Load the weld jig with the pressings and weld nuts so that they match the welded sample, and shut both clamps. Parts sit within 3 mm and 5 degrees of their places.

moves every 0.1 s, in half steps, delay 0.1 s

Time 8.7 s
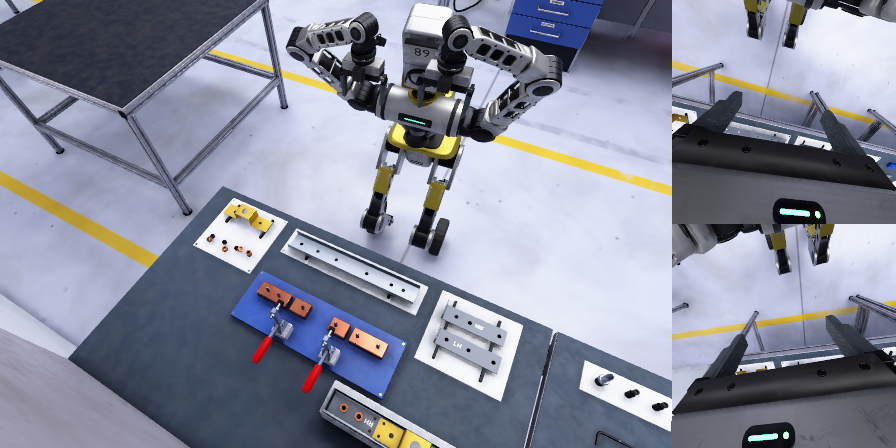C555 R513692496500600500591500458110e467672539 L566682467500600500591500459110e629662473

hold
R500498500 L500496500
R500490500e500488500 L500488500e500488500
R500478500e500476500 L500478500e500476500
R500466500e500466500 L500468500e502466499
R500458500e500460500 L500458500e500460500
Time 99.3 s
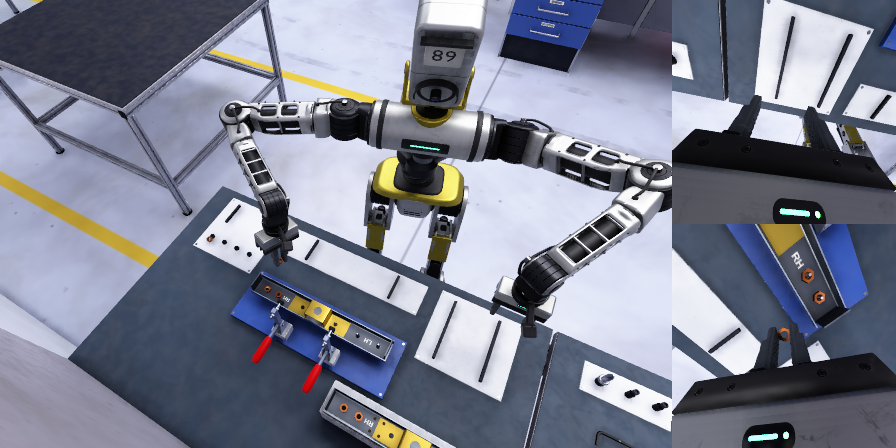C555 R452745384495598478424482438016e425679463 L593727335501600500412500548061e651656374

R579494447494504489500
R582494448496504489500
R580494448496504489500
R578496449494504489500
R577498447494504489500
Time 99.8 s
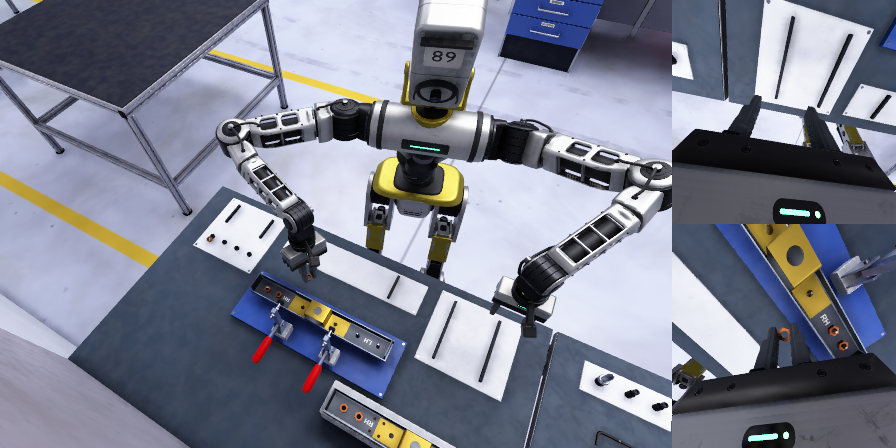C555 R474744370504597475420488441016e427677441 L593727335501600500412500548061e651656374

R577498447494504489500e526494426
R578494449497504491500
R579492451495504491500
R579494451494504489500
R578494449494504489500
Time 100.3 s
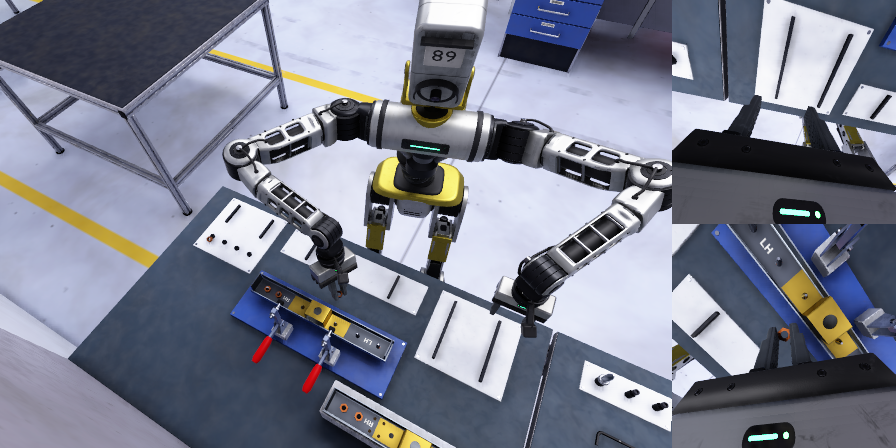C555 R495743357511595470417493444016e434677421 L593727335501600500412500548061e651656374

R578494449496504489500
R578496449494502489500e546506443
R573496447494502489500e550502446
R564498439495504491500
R538508429
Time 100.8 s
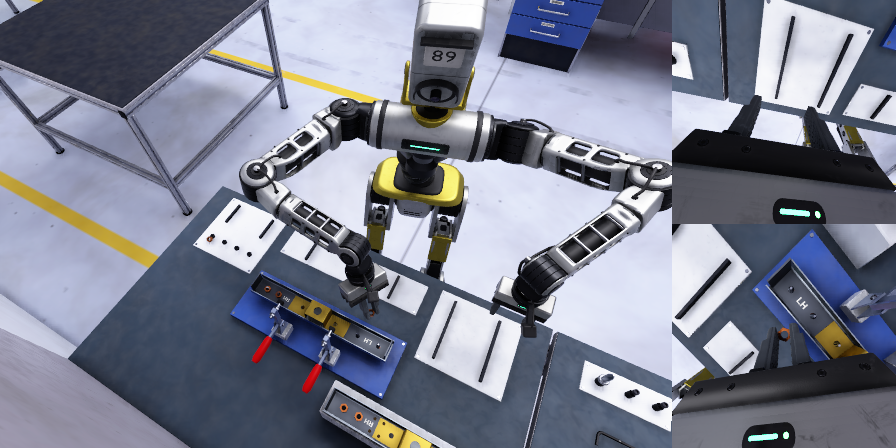C555 R515741343520592466415499447016e446678405 L593727335501600500412501548061e651656374

R510520423499500496500
R494530437
R491534459497500499500
R494530481
R498520494
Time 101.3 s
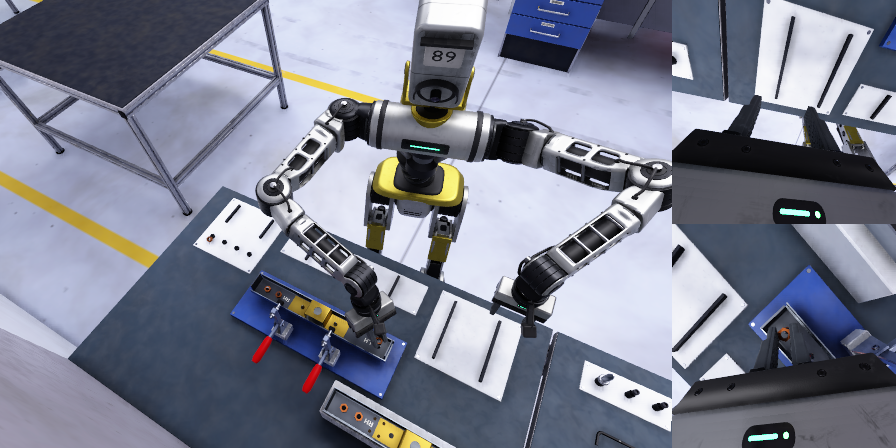C555 R518748327522591465415500448016e456683397 L593727335501600500412500548061e651656374

R499510498
hold
hold
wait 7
R501500502
R501502502
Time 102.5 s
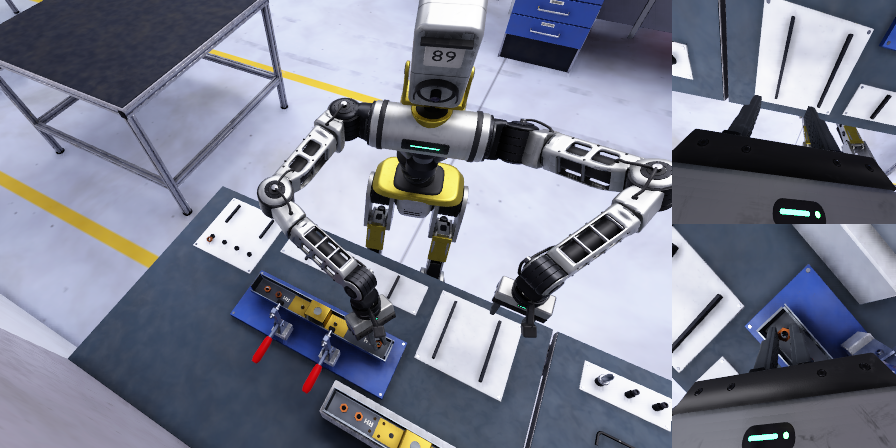C555 R518750327522591465415500448016e457685397 L593727335500600500412500548061e651656374

R501504502
R501506502
R501508502
R501510502
R501512502
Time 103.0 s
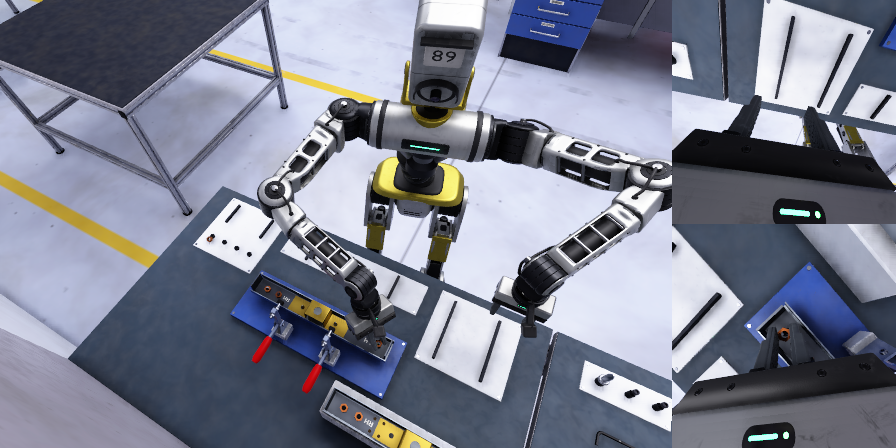C555 R518751327521591465415500448016e457685397 L593727335500600500412500548061e651656374

R500510500
R500510500
R500510500
R500508500
R500506500
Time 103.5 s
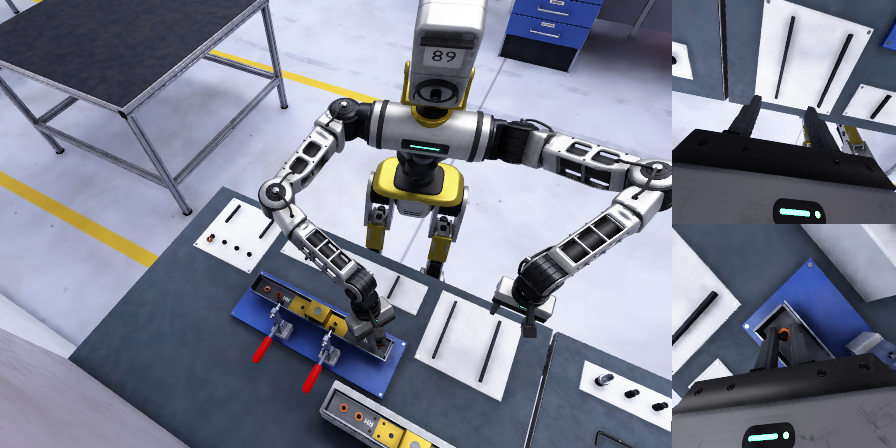C555 R518754327522591465415500448016e457687397 L593727335500600500412500548061e651656374

R500504500
hold
R500502500
hold
R500500500
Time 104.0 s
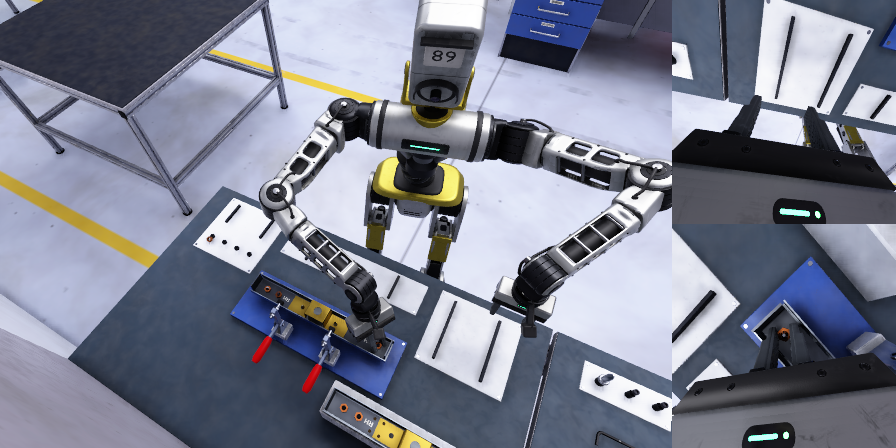C555 R518755327522591465415500448016e457688397 L593727335500600500412500548061e651656374

hold
R500498500500500500514
R500500500500500500505
R500500500500500500494
hold
R500496500
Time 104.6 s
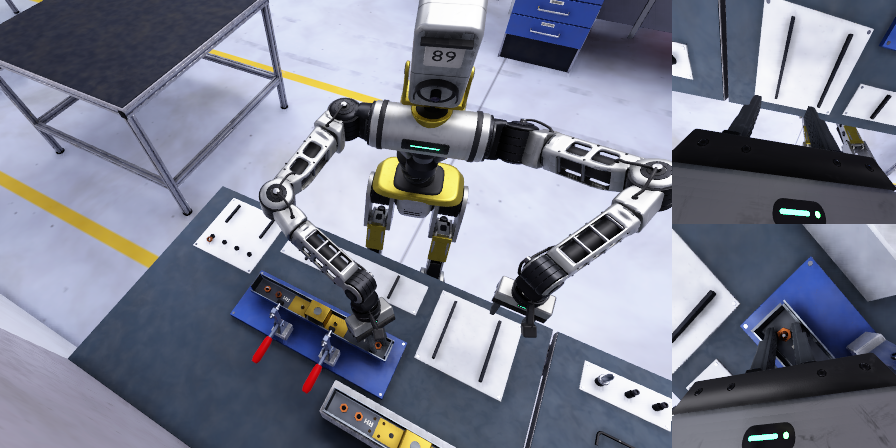C555 R518755327522591465415500448023e457688397 L593727335500600500412500548061e651656374

R500490500
R500480500
R501466502
R501456502500500500497
R502456508
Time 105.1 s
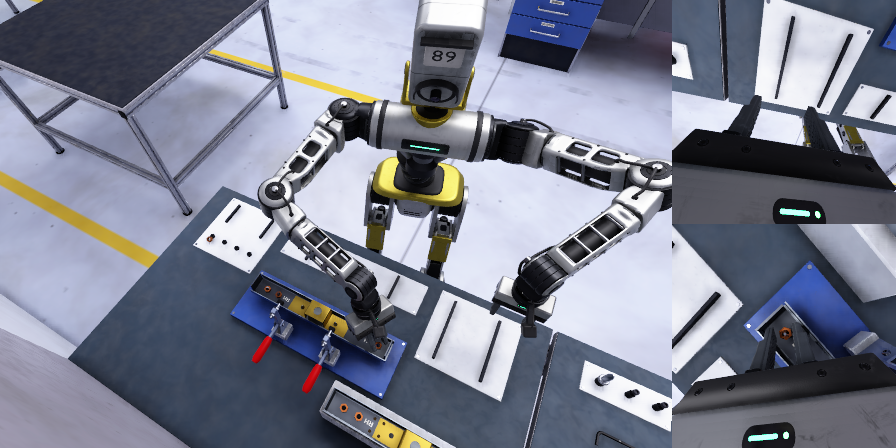C555 R518750327521591465415500448023e457685397 L593727335500600500412500548061e651656374

R505462509
R504476507
R502488506
hold
R500498500
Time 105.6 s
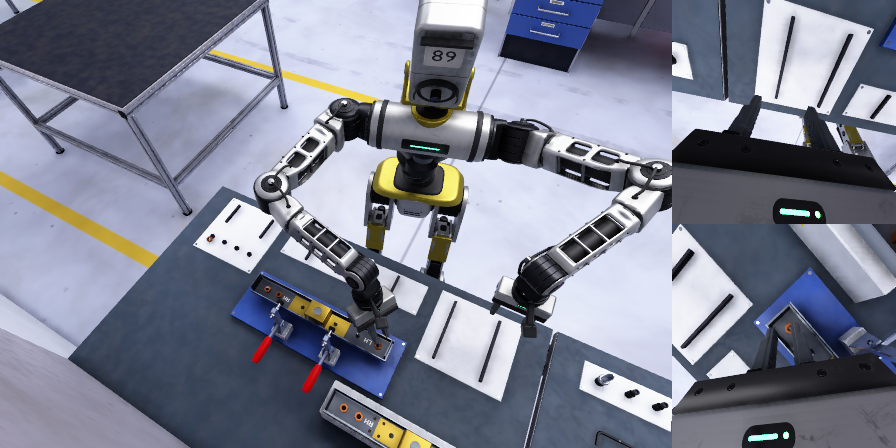C555 R519742329521591465415500448020e455681398 L593727335500600500412500548061e651656374

hold
hold
R502498512
R502496525500500500503
R501494548500502500500e478484516
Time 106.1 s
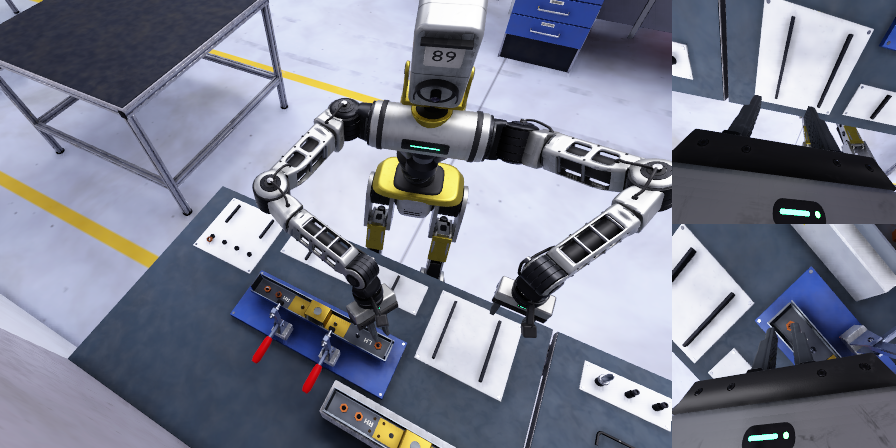C555 R519742331522591465415500448020e455681398 L593727335500600500412500548061e651656374

R497492568502504499500
R472492576504510501500
R445496575508518504500
R421500566509524503500
R406502558512528504500
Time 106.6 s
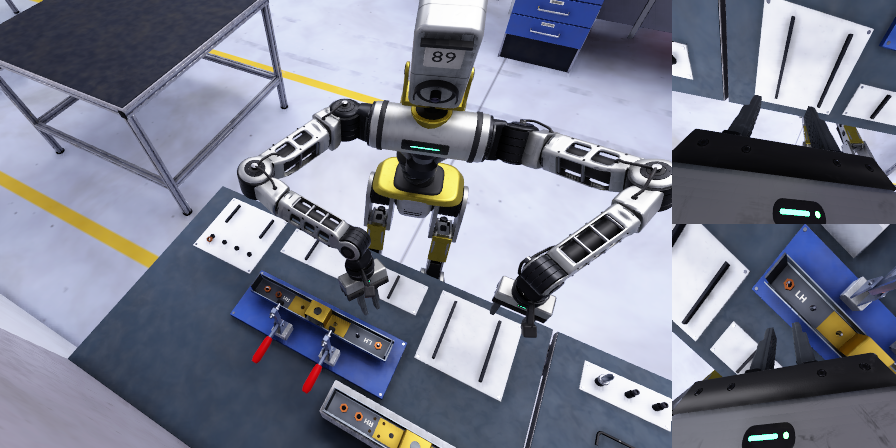C555 R511740349517592466410500456023e445678407 L593727335500600500412500548061e651656375

R399504552512530504500
R401506550512532504500e457492569
R402508547512532504500e463490567
R404508546512530504500
R405508550512530504500
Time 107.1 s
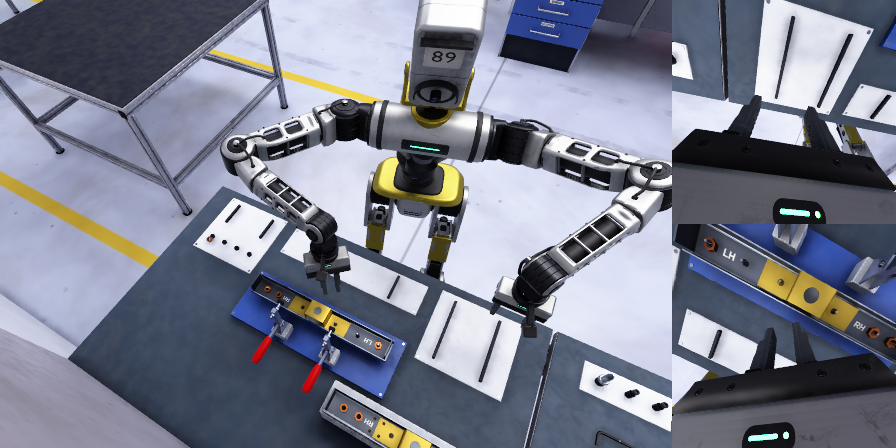C555 R485741362505596472401500483023e432676425 L593727335500600500412500548061e651656375

R404510555512530504500
R402508555512530504500
R400510554512530504500
R400510554512530504500
R402508553512530504500
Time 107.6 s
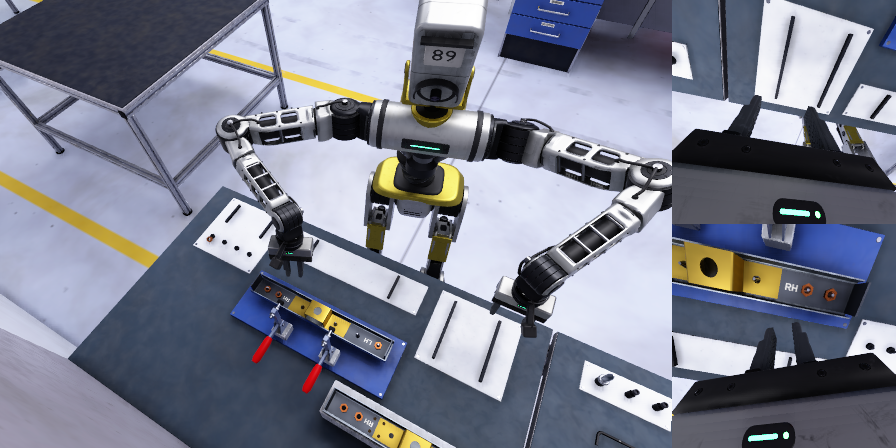C555 R459744376495598483401497511023e426677445 L593727335500600500412500548061e651656374

R406506552512530504500
R405506550512530504500
R405506550512530504500
R403506551512530504500
R403504551511530507500
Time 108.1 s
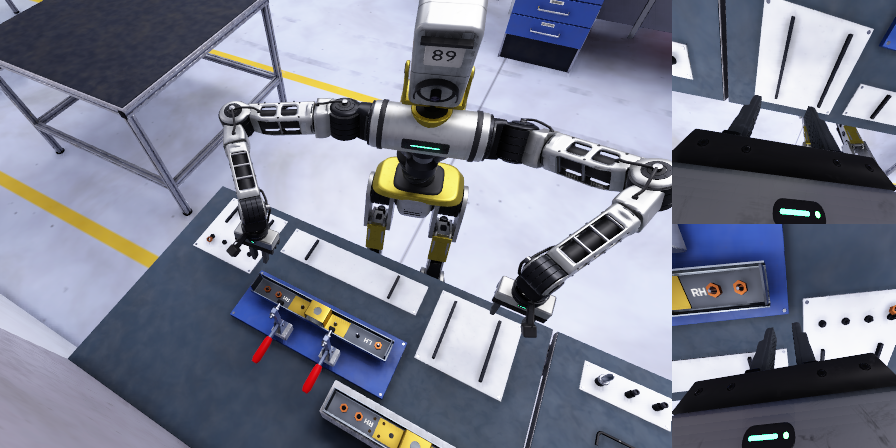C555 R433745390489599496408491538023e425679461 L593727335500600500412500548061e651656374

R406504552511530507500
R406506552512530504500
R403508551512530504500
R403506551512530504500
R404506553510530505500
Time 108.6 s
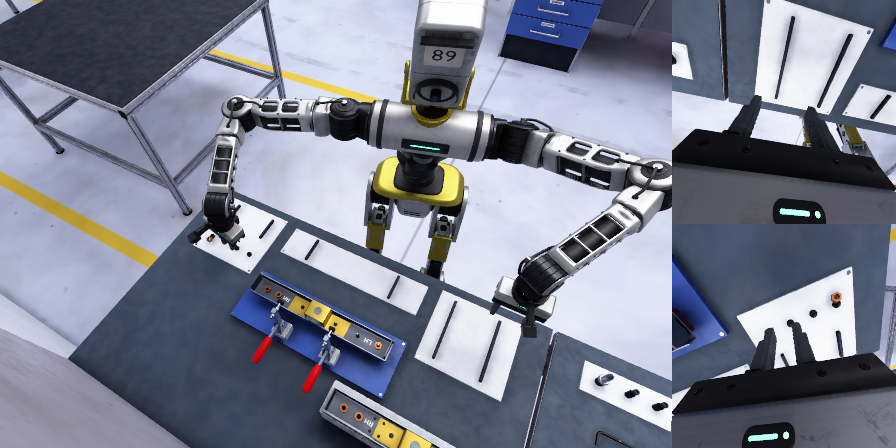C555 R407747404485598510422482560023e426679469 L593727335500600500412500548061e651656374

R407512551510528505500
R417524548510524505500
R442544536508516504500
R468560525
R486552515501502502500
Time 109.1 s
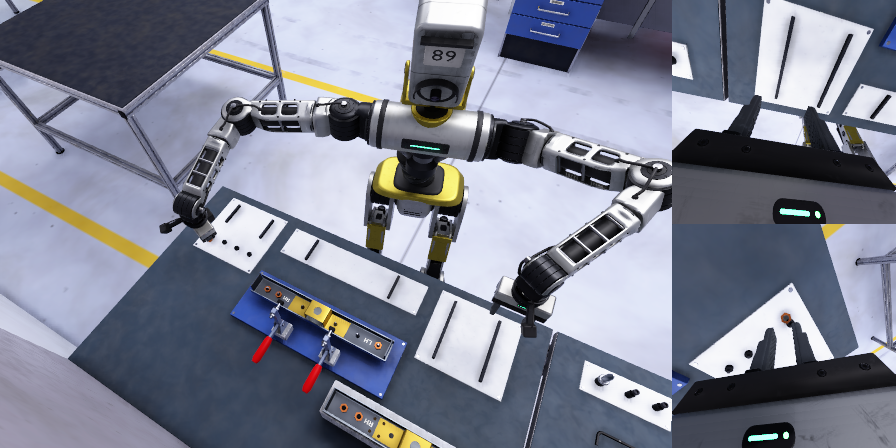C555 R387754416486597521437475573023e425680467 L593727335500600500412500548061e651656374

R494534508
R499514503
hold
hold
R500500500
hold
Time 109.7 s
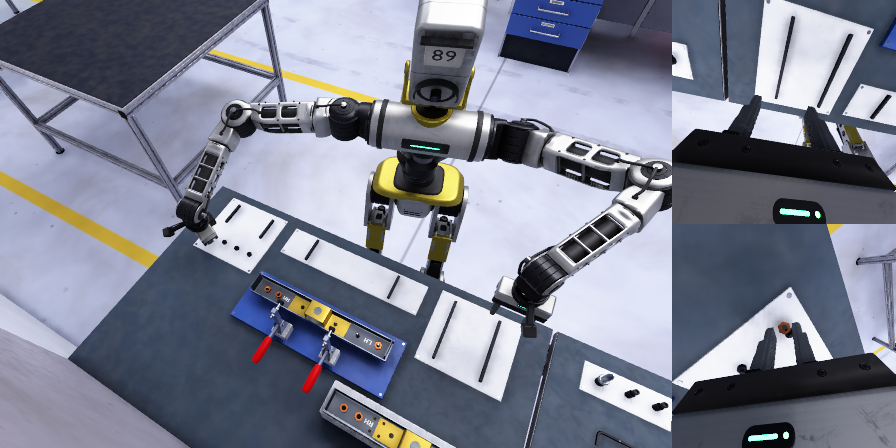C555 R386761418485597521437474574023e425681466 L593727335500600500412500548061e651656374

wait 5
R500502500
hold
R500506500
R500510500497498499500
R499512503
R499510503
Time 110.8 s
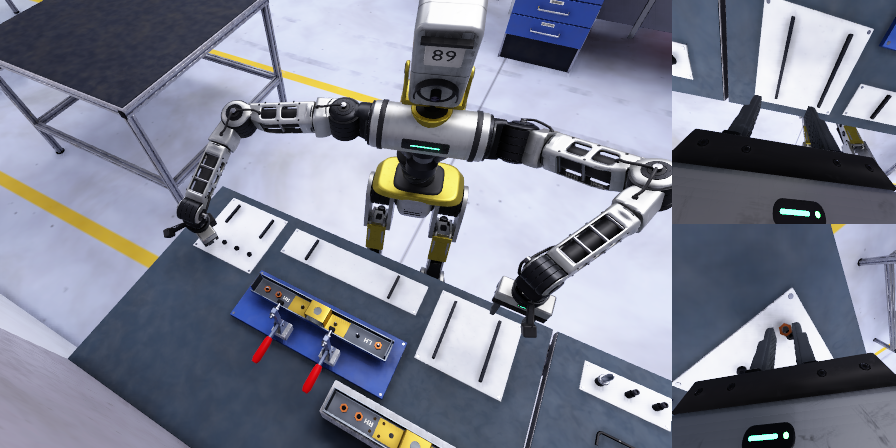C555 R386762418486597520437475573023e425681465 L593727335500600500412500548061e651656374

R499510503
R500510500
R500508500
R500504500
hold
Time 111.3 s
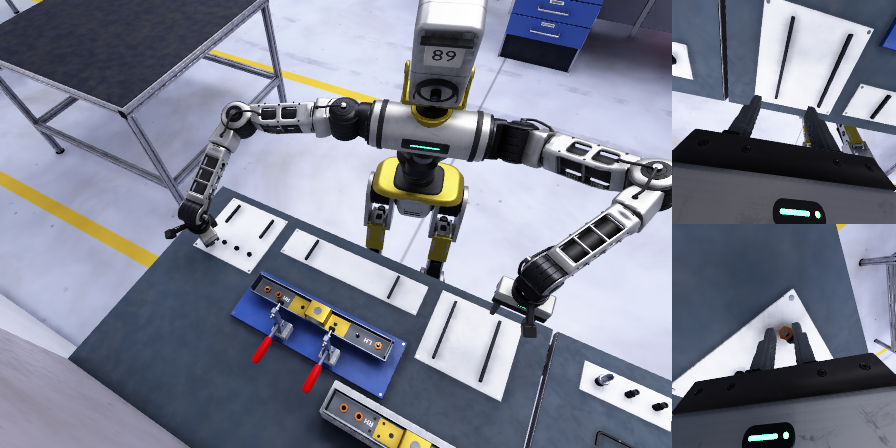C555 R385765419486597520437475573023e425682465 L593727335500600500412500548061e651656374

hold
R499502503
R499502503500500500494
hold
R500500500500500500494
hold
R499500498500500500494
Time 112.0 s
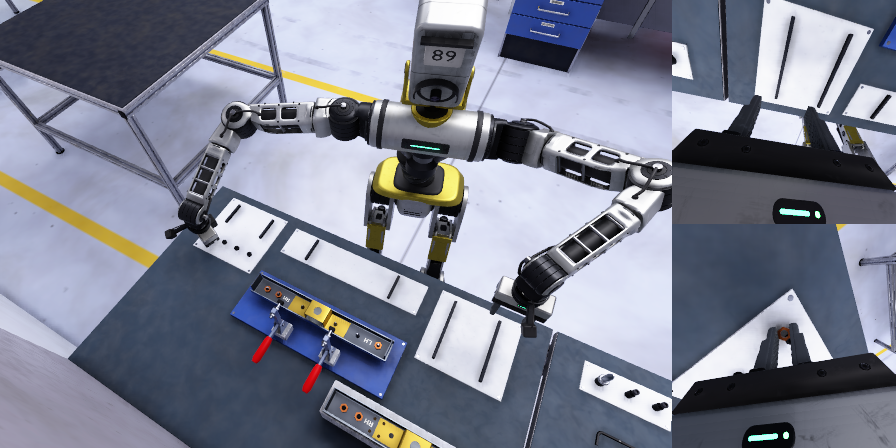C555 R385765419486597520437475573016e425682465 L593727335500600500412500548061e651656374

hold
hold
hold
R502492499
R502482499
R501466497
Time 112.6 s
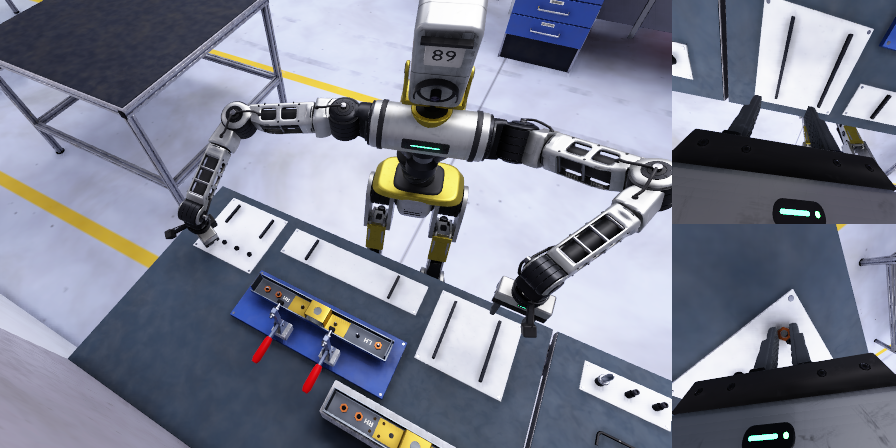C555 R385764419486597520437475573016e425682465 L593727335500600500412500548061e651656374

R503450495
R511434488498500501500
R525426479498498501500
R548444467494496502500
R568468457492494502500
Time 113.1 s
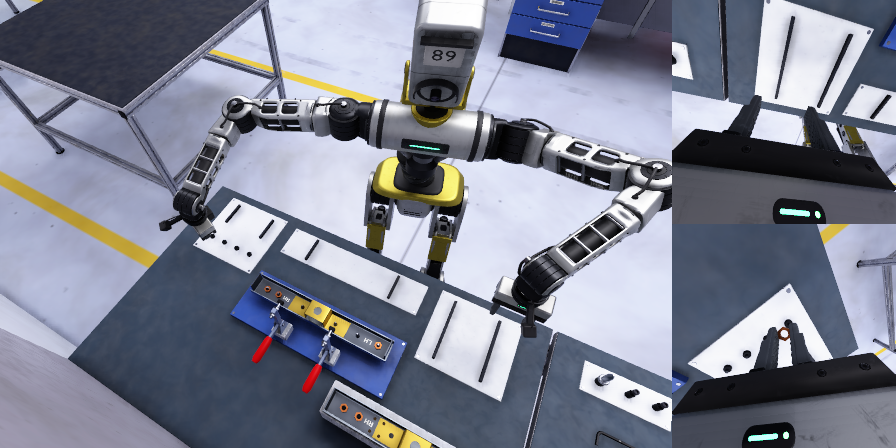C555 R388750416485597519436476573016e426680469 L593727335501600500412500548061e651656374

R579486453490492501500
R584494454490492501500
R584496454490492501500
R585496451490492501500
R584498449490492501500
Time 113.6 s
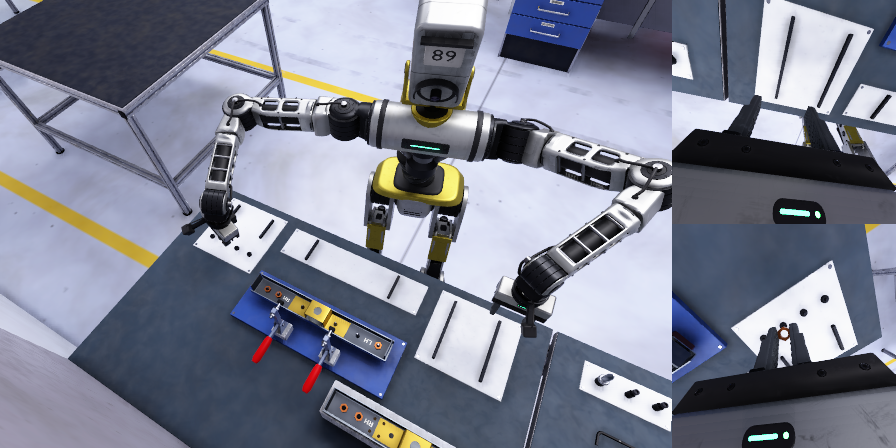C555 R408745404482598509432481571016e426679470 L593727335501600500412500548061e651656374

R584498449490490501500
R585496451490490501500
R586496453490492501500
R584496454490492501500e498496454 Le500500500
R584498454490492501500
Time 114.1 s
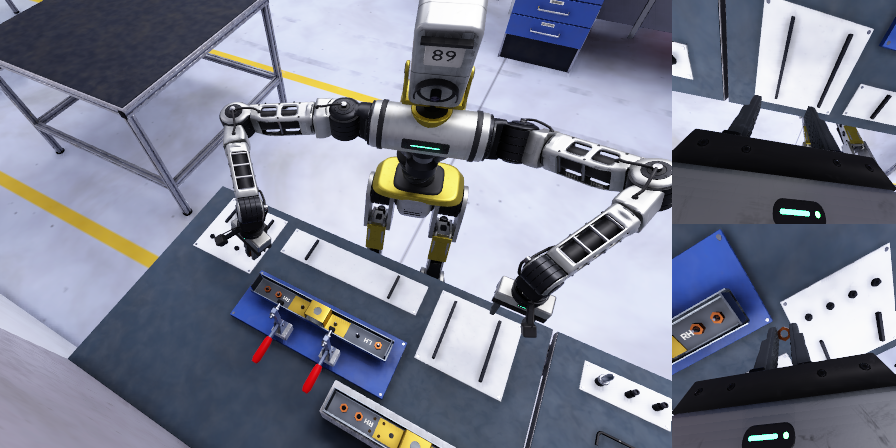C555 R431744391479598498427486566016e425680461 L593727335501600500412500548061e651656374

R582498454488492502500
R582500456490492501500
R584498454490492501500
R582498450490492501500
R583498452488492502500
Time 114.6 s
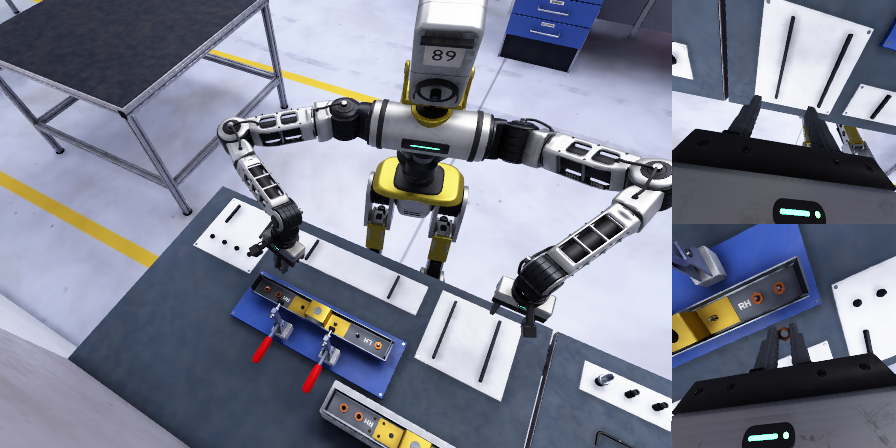C555 R453744378478597487422490562016e426681445 L593727335501600500412500548061e651655374

R584496454488492502500e521500428
R584496454490490501500e528496424
R581496452490490501500
R581496452490492501500
R584496454490492501500
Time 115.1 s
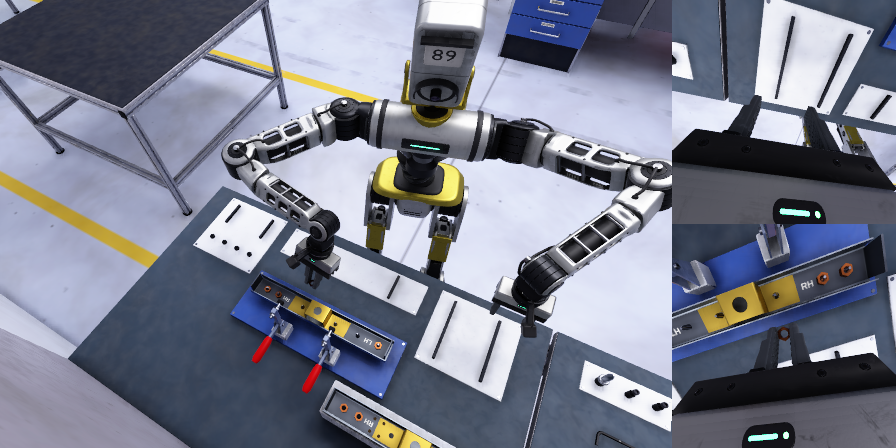C555 R476743366478595476417495556016e433682424 L593727335501600500412500548061e651655374

R584496454488492502500
R584494454488492502500
R580494448490492501500
R574498442490492501500
R548508429492494501500e552500453
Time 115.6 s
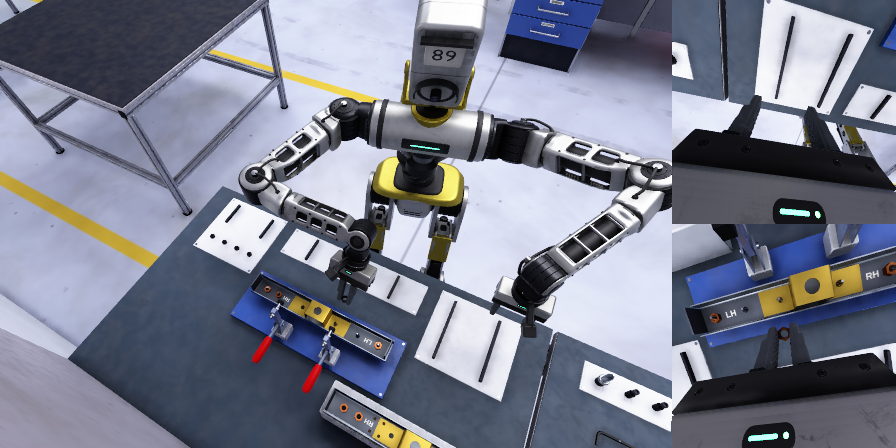C555 R498741353478591466414498550016e447684405 L593727335501600500412501548061e651655374

R520518420
R500526430498498501500
R493534452
R492532475
R495522491
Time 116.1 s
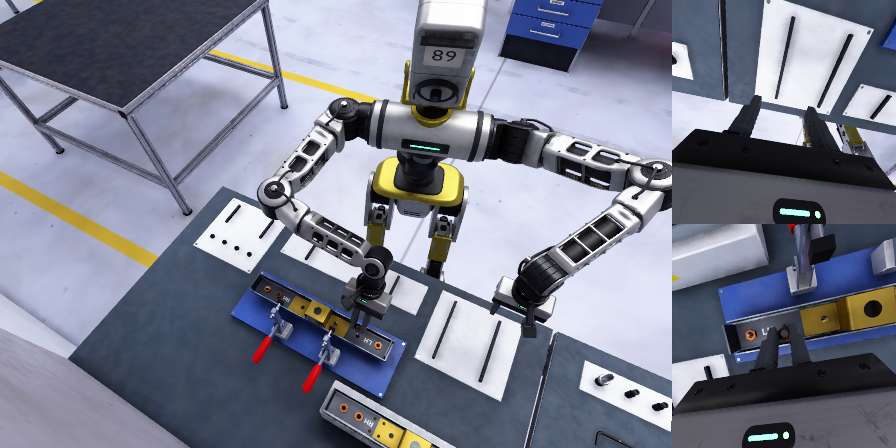C555 R504747335479590462412499548016e457686397 L593727335501600500412500548061e651655374

R497512499
hold
hold
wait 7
R502502499
R503504501
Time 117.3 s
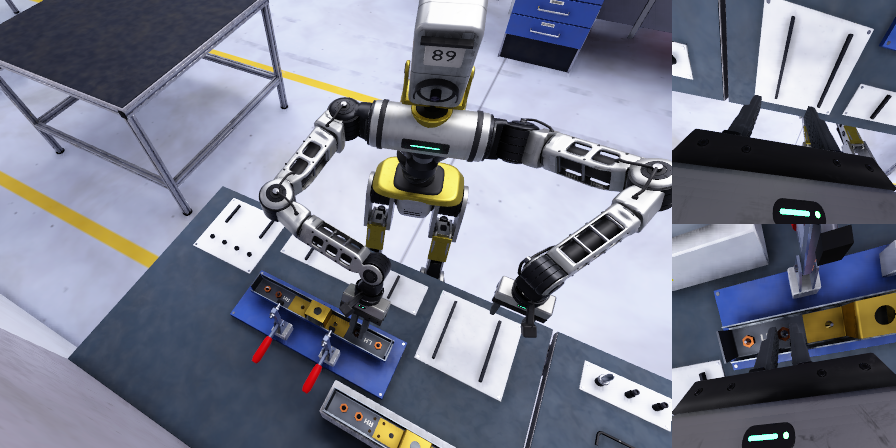C555 R503750334479590462412499548016e457688397 L593727335500600500412500548061e651656374

R503506501
R503506501
R503508501
R502510499
R499510498
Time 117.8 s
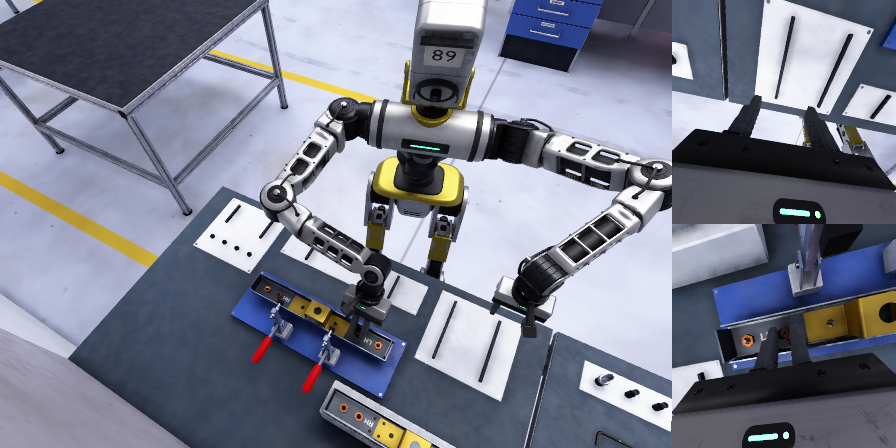C555 R504751334479590462412499548016e458689397 L593727335500600500412500548061e651656374

R500510500
R500510500
R500510500
R500506500
R500504500
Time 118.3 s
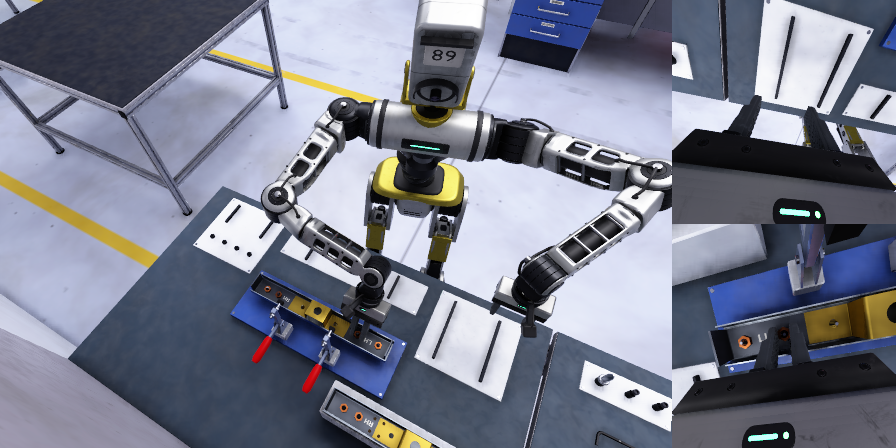C555 R504754334479590462412500548016e458690397 L593727335500600500412500548061e651656374

hold
R500502500
hold
hold
hold
R500500500500502500515
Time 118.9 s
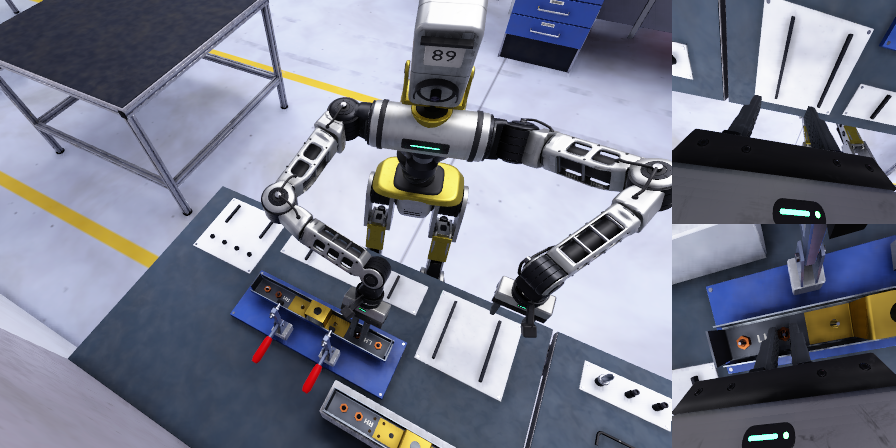C555 R504755334479590462412499548016e458691397 L593727335500600500412500548061e651656374

R500500500500502500508
hold
hold
R500496500
R500492500
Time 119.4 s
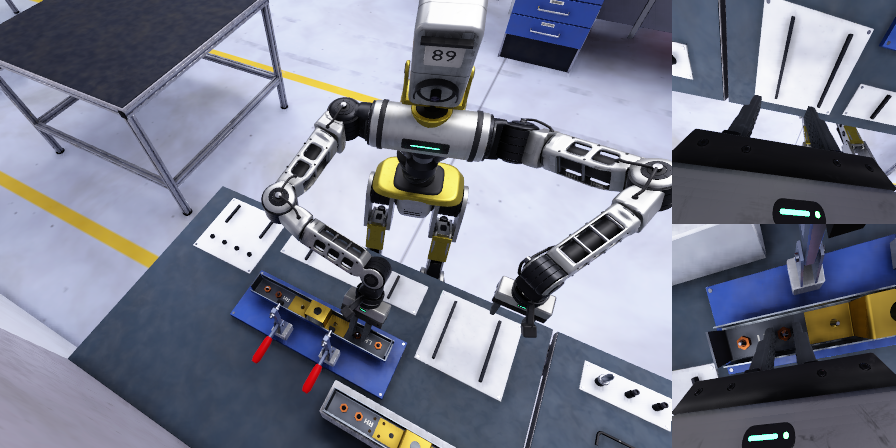C555 R504755334478590462413499549024e458691397 L593727335500600500412500548061e651656374

R500484500
R501474502
R501464502
R501460502
R500464500
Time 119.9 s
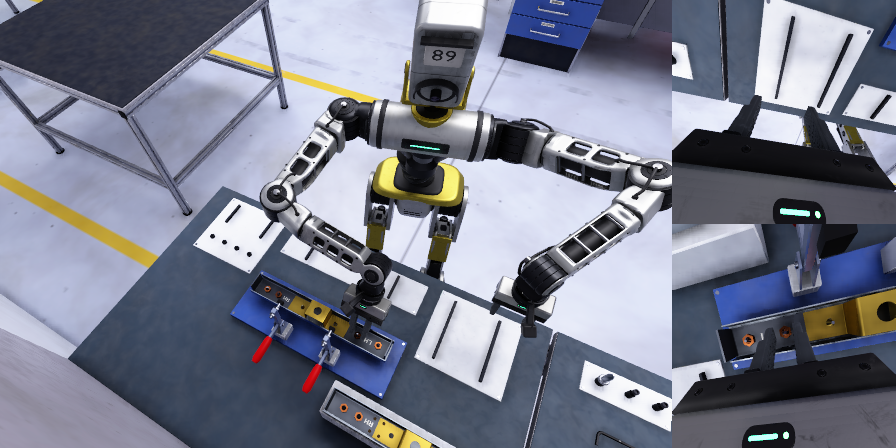C555 R504749335478590462413499548024e458688397 L593727335500600500412500548061e651656374

R500476500
R498488501500500500500
hold
hold
hold
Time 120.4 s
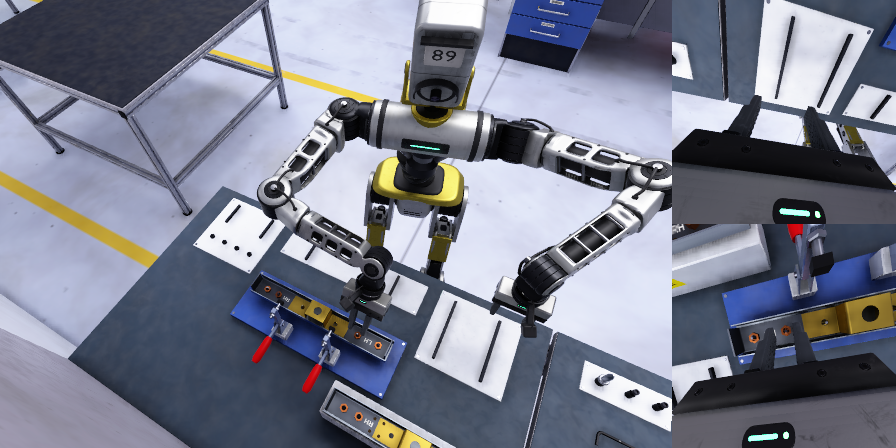C555 R504744335478590462412500548024e457685397 L593727335500600500412500548061e651656374

R500494500499500496500
R498486501499498492504
R494472502499498484500
R491462505501496477506
R489452506501496470500
R489444504500494466504
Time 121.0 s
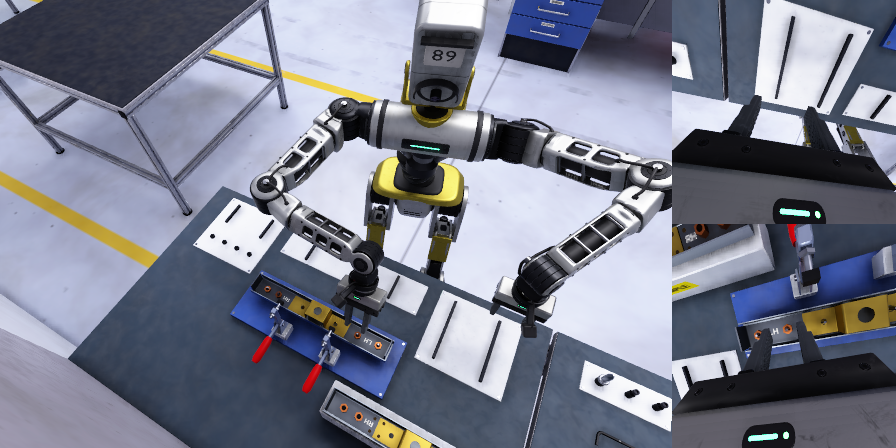C555 R503738335489592461412510547034e452684401 L593727335500600500412500548061e651656374

R487442504499496465500
R484442503499496465505
R477442493500494466500
R468444481500494466500e475492532
R461454464499496473500
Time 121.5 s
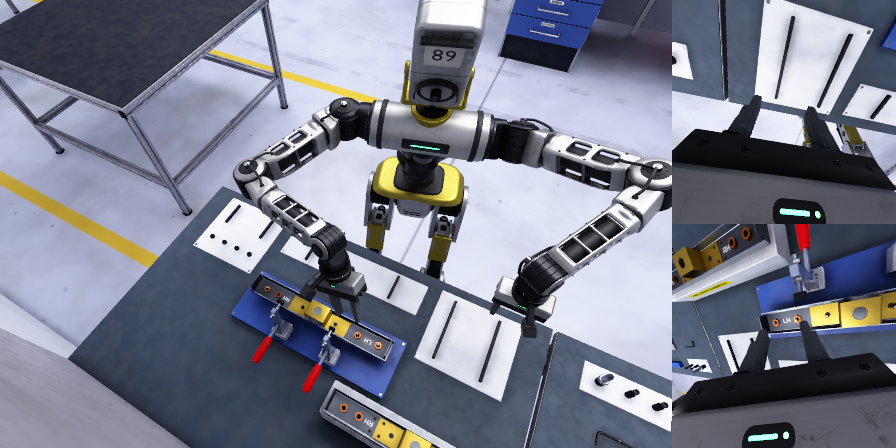C555 R498723336520590461418537543043e441683412 L593727335500600500412500548061e651656374

R452466450500498481500
R449484441501498489500
R447496435500500494503
R447508433
R447518435
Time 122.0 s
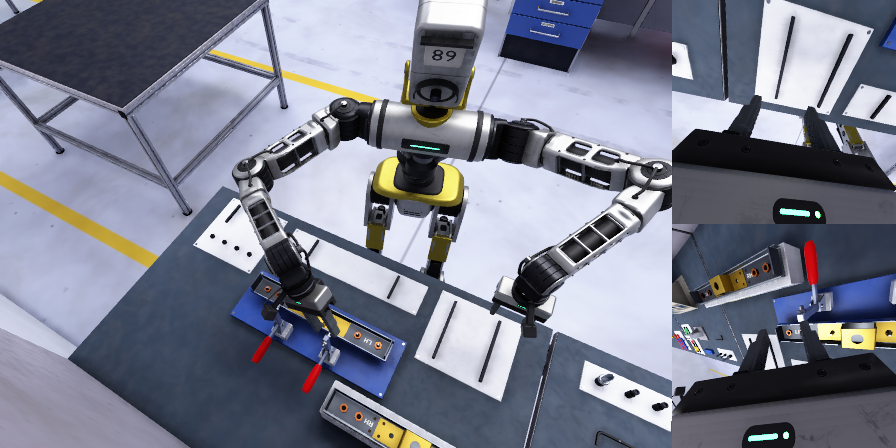C555 R486715322536585462424550541046e442682410 L593727335500600500412500548061e651655374

R455536441
R464552449
R476566458
R484574465
R491574473
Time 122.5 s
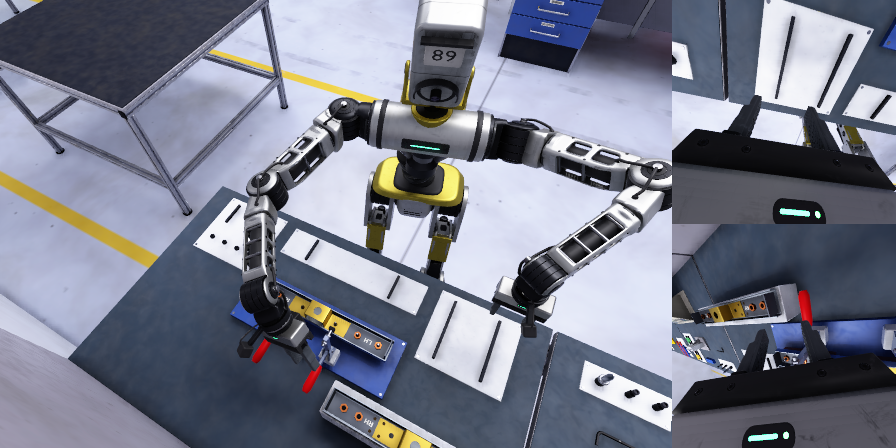C555 R475726308536585462424551541046e452685401 L593727335501600500412500548061e651655374

R494566481
R496548487
R496528493
R499512496
hold
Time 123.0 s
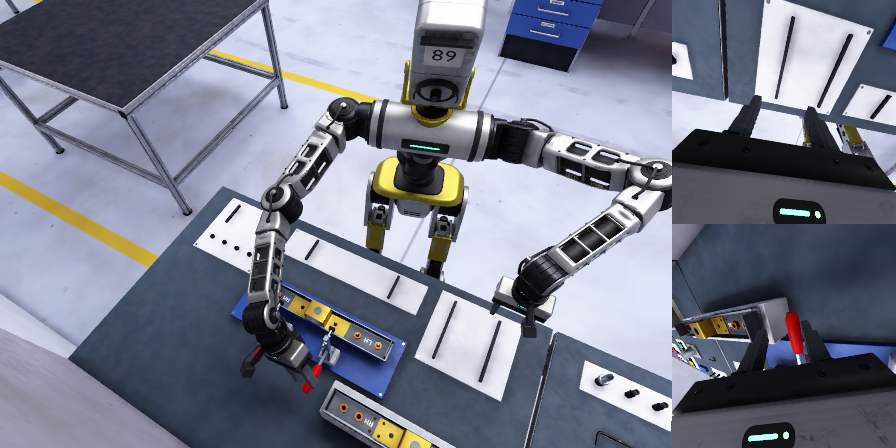C555 R473740303536585461424550541046e460691396 L593727335501600500412500548061e651655374

hold
hold
hold
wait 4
R501506502
R501514504500500500495
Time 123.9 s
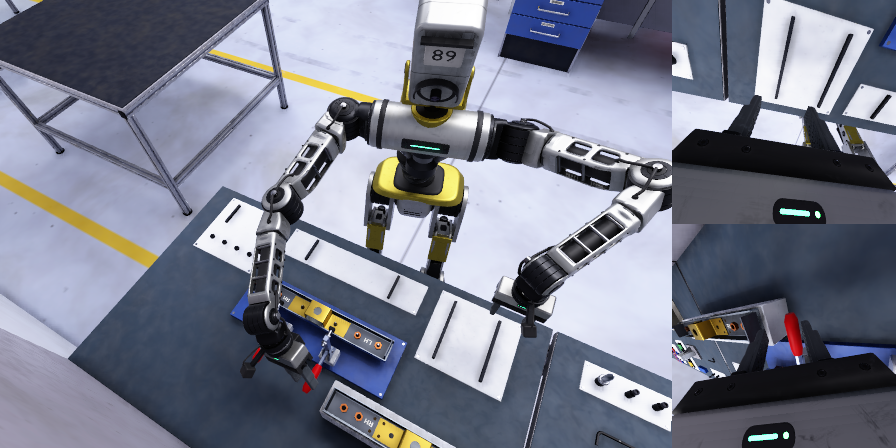C555 R473741303535585461424550541046e460691396 L593727335500600500412500548061e651655374

R502526506
R504534505501500502496
R508538499
R513534494
R510526492
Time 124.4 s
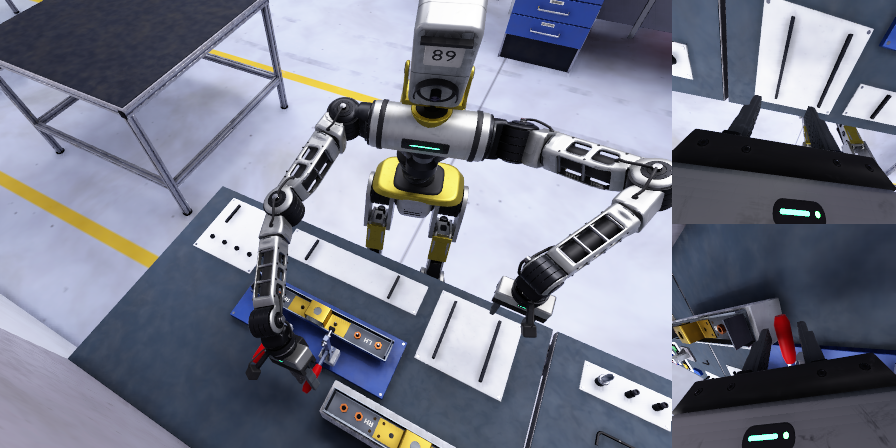C555 R475749303535586462424550541037e460694396 L593727335501600500412500548061e651655374

R506516494
R503508497
hold
hold
R500500500500500500463
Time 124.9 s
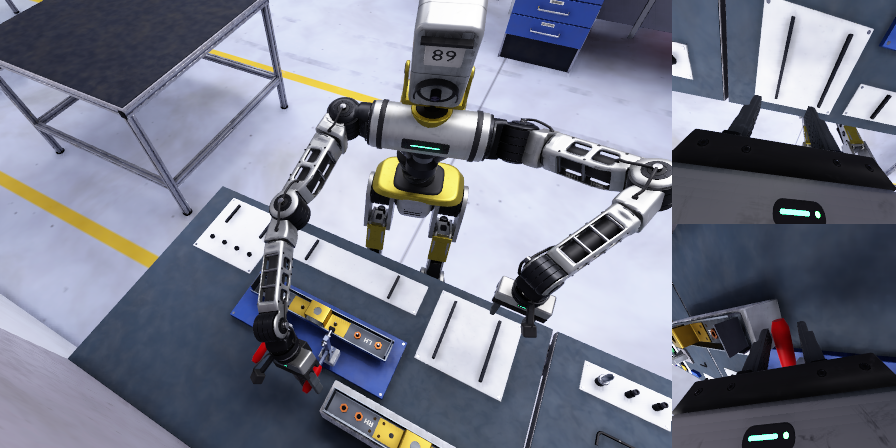C555 R476752302535586462424550541037e464696395 L593727335500600500412500548061e651655374

hold
R498500501
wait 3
R498500501498500501500
R498498501496500501500
R496494499493500504500
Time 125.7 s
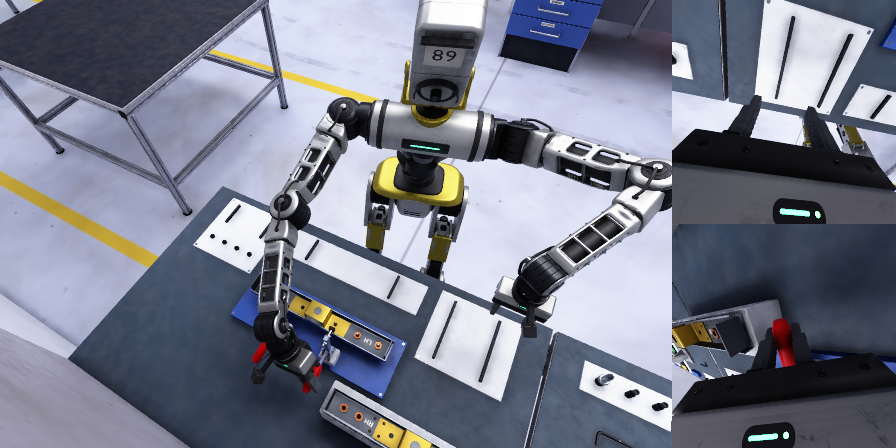C555 R476752302535585461424550541021e464696395 L593727335500600500412500548061e651655374

R496488499487500506500
R497486499486500509500
R497484499486500509500
R497482499484498509500
R497482499484498509500
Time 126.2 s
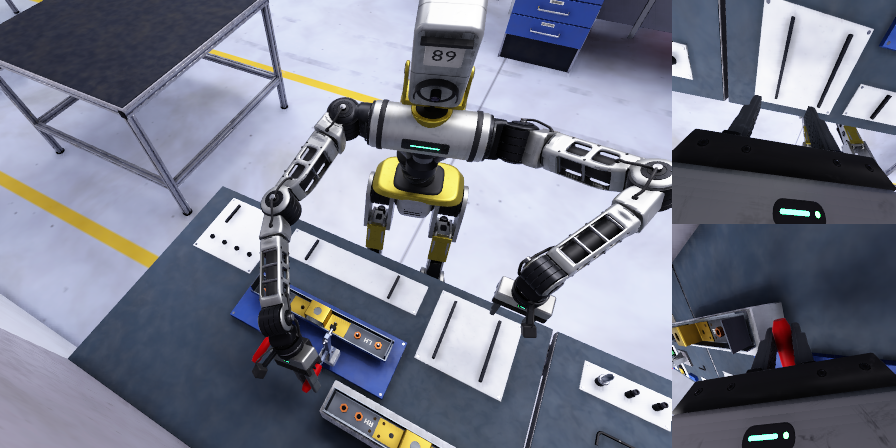C555 R476750302530583454422549537021e457696399 L593727335500600500412500548061e651656374

R498482501485498507500
R498482501485498507500
R498482501485498507500
R498482501485498507500
R497482503485498507500
